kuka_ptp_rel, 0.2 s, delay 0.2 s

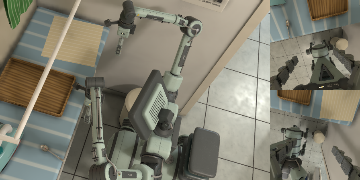R joints 5 139 27 95 -34 108 -155, 368 -311 1147, 0 0 -100, 0 -100 0, 116. L joints 143 24 -101 94 139 -99 70, 407 30 1081, 0 0 -100, 0 -100 0, 116. Torso joints 242. Camera 305 618 2393, -4 -49 -87, -96 -23 18

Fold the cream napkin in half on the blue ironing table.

R: PTP_REL {A1 -1.22, A2 -2.24, A3 1.00, A4 0.51, A5 -2.20, A6 0.01, A7 4.01}
R: GRIP(76.0)
L: PTP_REL {A1 -0.03, A2 -0.02, A3 -0.03, A4 0.05, A5 -0.03, A6 0.06, A7 0.04}
